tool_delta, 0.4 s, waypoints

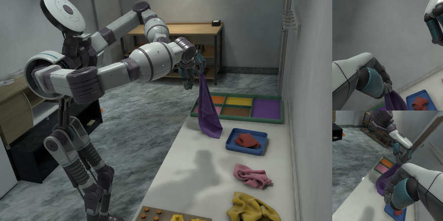R 62 575 1381, 0 100 1, 28 -1 96, 0, tips 21 56 151, 30 67 154, 6 65 152. L 144 577 1599, 48 86 -14, -83 50 25, 0, tips 23 -55 152, 29 -67 152, 5 -66 155. Base. Camera 1024, -3 45 89, 100 7 0

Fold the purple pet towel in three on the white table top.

R501500501500500500500t502507497i500493498m500499499 L500500499500500500500t499490496i500503499m501508497 B500500500
